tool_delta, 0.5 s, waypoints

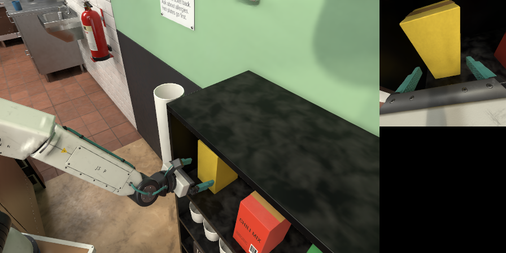R 20 653 523, 74 38 56, 60 0 -80, 110. Camera 761, -1 65 76, 100 2 0

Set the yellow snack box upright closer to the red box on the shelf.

R506498516499500500500
